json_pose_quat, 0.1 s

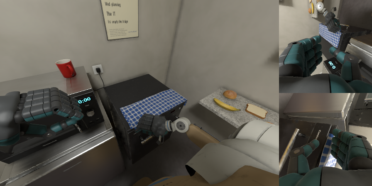R 385 -252 0, 63 53 -57, 44 37 82, 44, tips 0 -36 180, 43 33 183, 14 33 183, -14 33 183, -43 33 183. L 391 48 340, 8 -85 -52, -10 51 -86, 26, tips 0 27 180, 43 -24 183, 14 -24 183, -14 -24 183, -43 -24 183. Head -31 39. Camera 92 -46 604, 66 -40 -63, -52 -85 0
{"right": {"position": [0.385, -0.252, 0.000], "rotation": [0.195, 0.373, 0.803, 0.421], "gripper": 0.044, "thumb": [0.000, -0.036, 0.180], "index": [0.043, 0.033, 0.183], "middle": [0.014, 0.033, 0.183], "ring": [-0.014, 0.033, 0.183], "little": [-0.043, 0.033, 0.183]}, "left": {"position": [0.391, 0.048, 0.340], "rotation": [0.012, -0.062, 0.868, -0.492], "gripper": 0.026, "thumb": [0.000, 0.027, 0.180], "index": [0.043, -0.024, 0.183], "middle": [0.014, -0.024, 0.183], "ring": [-0.014, -0.024, 0.183], "little": [-0.043, -0.024, 0.183]}, "head": [-0.549, 0.681]}

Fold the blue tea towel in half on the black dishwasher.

{"right": {"position": [0.388, -0.240, 0.000], "thumb": [0.000, -0.037, 0.180], "index": [0.043, 0.034, 0.183], "middle": [0.014, 0.034, 0.183], "ring": [-0.014, 0.034, 0.183], "little": [-0.043, 0.034, 0.183]}, "left": {"thumb": [0.000, 0.028, 0.180], "middle": [0.014, -0.025, 0.183], "ring": [-0.014, -0.025, 0.183]}, "head": [-0.548, 0.681]}
